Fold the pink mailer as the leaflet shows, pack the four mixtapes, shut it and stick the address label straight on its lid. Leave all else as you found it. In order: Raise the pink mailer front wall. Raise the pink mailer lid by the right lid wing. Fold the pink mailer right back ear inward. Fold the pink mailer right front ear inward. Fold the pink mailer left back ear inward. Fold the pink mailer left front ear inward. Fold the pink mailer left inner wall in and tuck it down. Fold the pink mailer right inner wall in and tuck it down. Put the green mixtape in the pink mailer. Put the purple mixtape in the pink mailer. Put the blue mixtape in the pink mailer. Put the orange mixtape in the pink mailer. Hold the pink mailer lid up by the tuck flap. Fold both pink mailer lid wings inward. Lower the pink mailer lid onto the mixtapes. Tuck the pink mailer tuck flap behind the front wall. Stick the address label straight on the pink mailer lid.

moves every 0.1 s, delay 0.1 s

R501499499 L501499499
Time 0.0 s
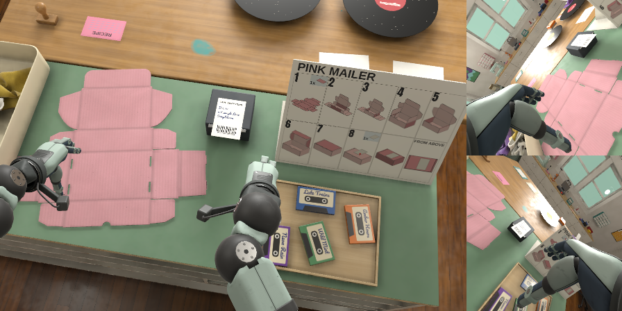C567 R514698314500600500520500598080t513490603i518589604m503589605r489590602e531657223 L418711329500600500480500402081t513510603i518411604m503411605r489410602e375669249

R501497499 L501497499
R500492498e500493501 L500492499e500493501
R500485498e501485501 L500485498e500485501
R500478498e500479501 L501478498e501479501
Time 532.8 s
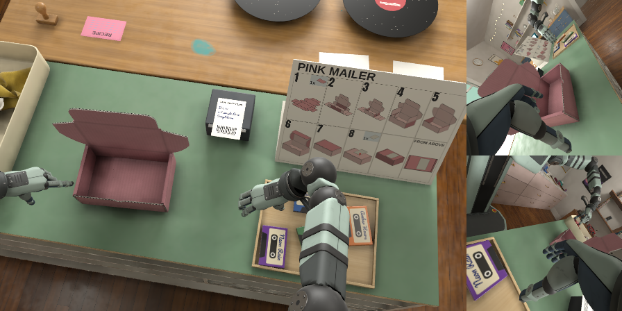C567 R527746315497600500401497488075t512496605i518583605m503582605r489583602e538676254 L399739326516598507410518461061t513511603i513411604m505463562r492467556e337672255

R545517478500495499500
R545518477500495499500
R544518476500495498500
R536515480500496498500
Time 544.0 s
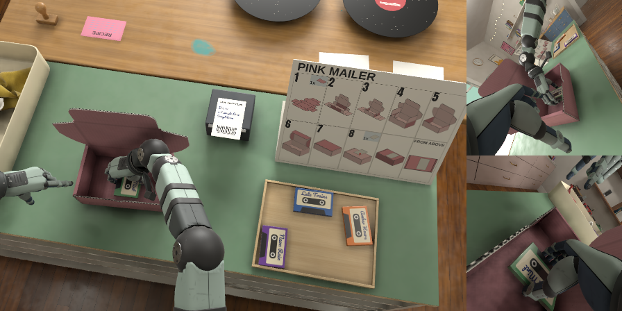C567 R435769344501600500401501512058t512502605i518573605m504573605r490573602e489694283 L399739327517598507410518461061t513511603i513411604m505463562r492467556e337672255

hold
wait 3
R503499498
hold
hold
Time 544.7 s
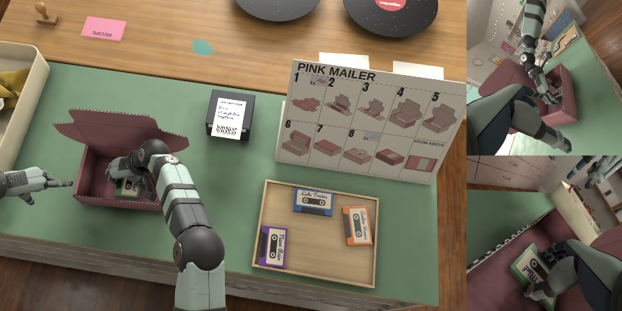C567 R436769344501600500401501512058t512502605i518573605m504573605r490573602e489694283 L399739326517598507410518461061t513511603i513411604m505463562r492467556e337672255

hold
R501500499
R501501499
hold
hold
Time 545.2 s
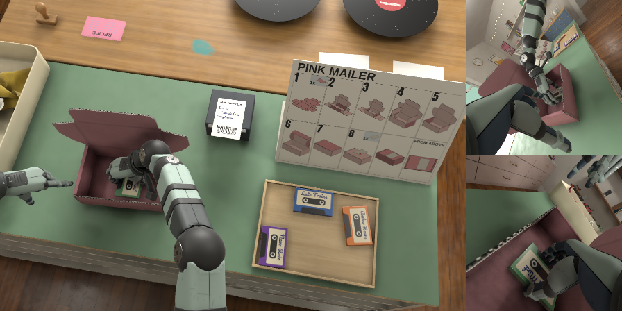C567 R436770344501600500401501512059t512501605i518573606m504573605r489573602e489695283 L399739326516598507410518461061t513511603i513411604m505463562r492467556e337672255

Rt500519500i500489500m500495500r500497500
Rt500506500i500496500m500498500r500499500
Rt500499500i500501500m500501500r500501500
hold
Ri500501500m500501500r500501500
Rt500500501i500501500m500502500r500502500
Rt500498500i500503500m500504500r500504500
Rt500494500i500508500m500510500r500509500
Rt500493499i500509500m500512500r500509500
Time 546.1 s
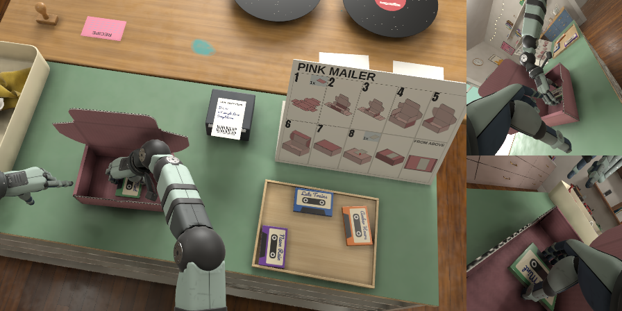C567 R436770344501600500401501512068t512497605i518578606m504578605r489578602e489695283 L399739326516598507410518461061t513511603i513411604m505463562r492467556e337672255

Rt500496500m500511500
Rt501500500
Rm499500500
Rt500501500m500497500
Rm500496500
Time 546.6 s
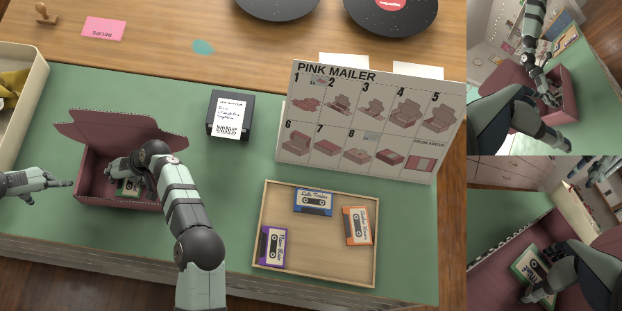C567 R436770344501600500401501512078t513494604i518584605m503586605r489585602e489695283 L399739326516598507410518461061t513511603i513411604m505463562r492467556e337672255

hold
R501498498
R501492498
R501483497
R502473496
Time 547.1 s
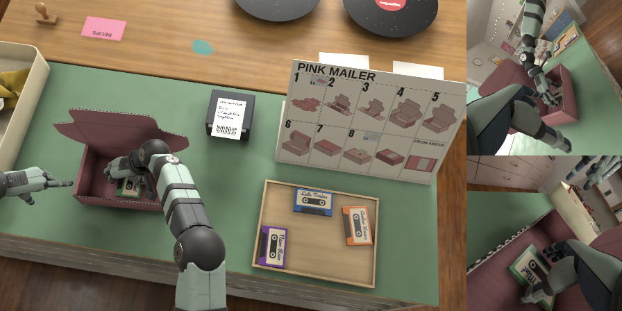C567 R436767344501600500401501512078t513494604i518584605m503585605r489585602e490692282 L399739327516598507410518461061t513511603i513411604m505463562r492467556e337672255

R504466495e508483495
R510461494e513479493
R518461491
R528470490
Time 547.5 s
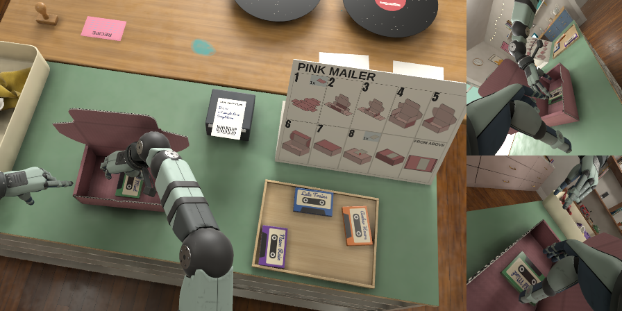C567 R440751341501600500401500512078t513494604i518584605m503584605r489585602e495682279 L399739327517598507410518461061t513511603i513411604m505463562r492467556e337672255

R537484488
R546493487
R552495486
R554496486
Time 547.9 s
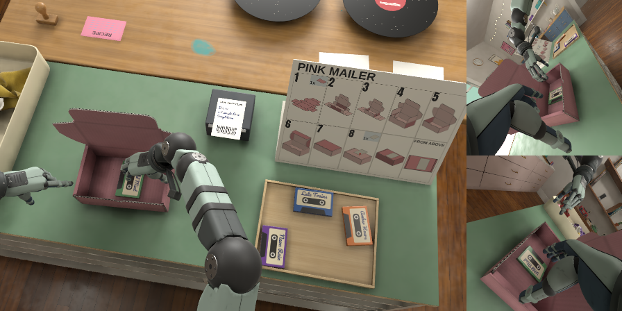C567 R458747336500600500401500512078t513494604i518584605m503584605r489585602e508674272 L399739327517598507410518461061t513511603i513411604m505463562r492467556e337672255

R553497485
R549498484
R547500483
R546502482
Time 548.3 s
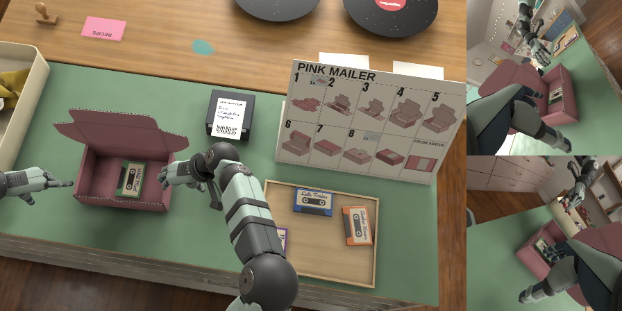C567 R480746330500600500401500512078t513494604i518584605m503584605r489585602e520671265 L399739326516598507410518461061t513511603i513411604m505463562r492467556e337672255

R545504481
R544506480
R544507479500501500500
R544508477
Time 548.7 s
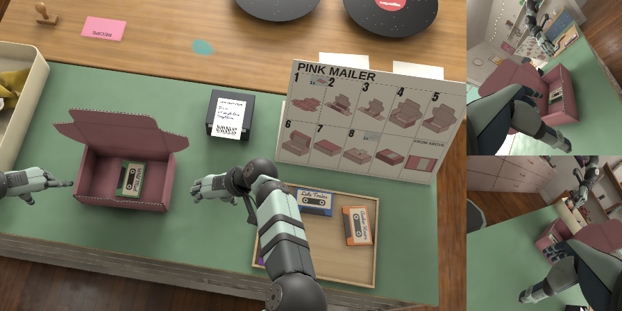C567 R498749322500600500401500512078t513494604i518584605m503584605r489585602e529669257 L399739326516598507410518461061t513511603i513411604m505463562r492467556e337672255

R544511474e521503482
R542514472
R540515471
R540516469
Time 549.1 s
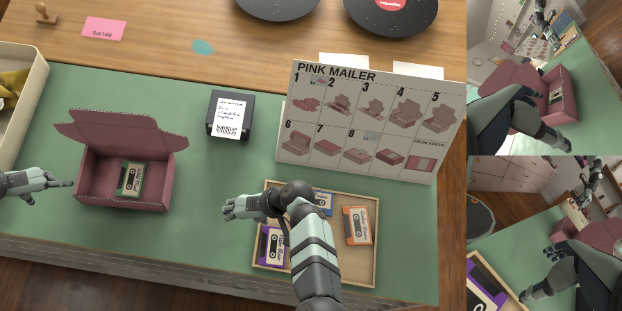C567 R517755311500600500401500513078t513494604i518584605m503584605r489585602e538670248 L399739326516598507410518461061t513511603i513411604m505463562r492467556e337672255

R538517468
R531515472
R523511479
R512506488
